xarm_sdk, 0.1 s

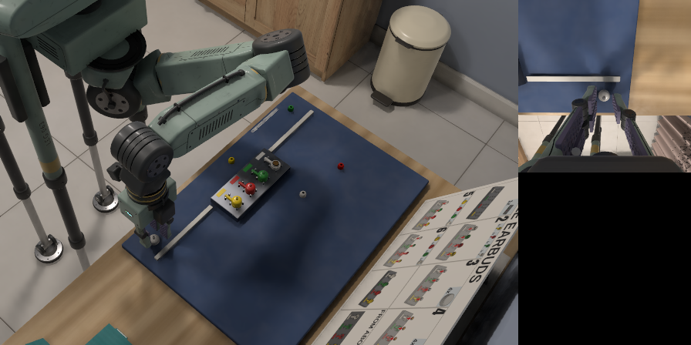R 514 -199 44, -1 0 -100, -2 -100 0, 25. Base. Camera 932 -541 1006, -30 49 -82, 78 62 8
arm.set_servo_cartesian([514.2, -199.1, 44.2, 180.0, 0.3, -1.3])
arm.set_gripper_position(176)
base.move(0.0, 0.0, 0.0)

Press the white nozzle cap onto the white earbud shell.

arm.set_servo_cartesian([514.2, -199.1, 39.2, 179.7, 0.2, -1.2])
